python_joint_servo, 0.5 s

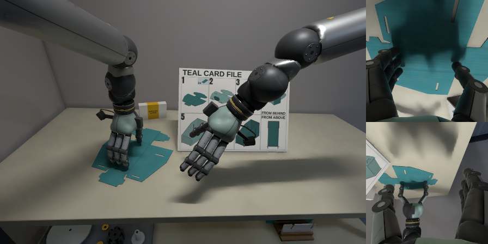R joints 102 39 -115 125 -36 -10 11, 465 -5 118, 20 54 -82, -93 36 0, 126, tips 0 -75 145, 23 74 147, 0 74 147, -23 74 147. L joints 99 20 -123 76 -62 15 -67, 612 161 30, 0 0 -100, 82 -57 0, 99, tips 0 59 145, 23 -58 147, 0 -58 147, -23 -58 147. Torso joints 708. Base. Camera 149 141 409, 81 -28 -52, -30 -95 6
right.servo_j([1.785, 0.685, -2.015, 2.188, -0.622, -0.179, 0.189])
right.gripper.move(0.126)
right.move_thumb(0.000, -0.075, 0.145)
right.move_index(0.023, 0.074, 0.147)
right.move_middle(0.000, 0.074, 0.147)
right.move_ring(-0.023, 0.074, 0.147)
left.servo_j([1.727, 0.340, -2.149, 1.330, -1.089, 0.264, -1.162])
left.gripper.move(0.099)
left.move_thumb(0.000, 0.059, 0.145)
left.move_index(0.023, -0.058, 0.147)
left.move_middle(0.000, -0.058, 0.147)
left.move_ring(-0.023, -0.058, 0.147)
torso.move(0.708)
base.move(0.000, 0.000, 0.000)

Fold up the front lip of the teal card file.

left.servo_j([1.717, 0.340, -2.151, 1.327, -1.082, 0.257, -1.163])
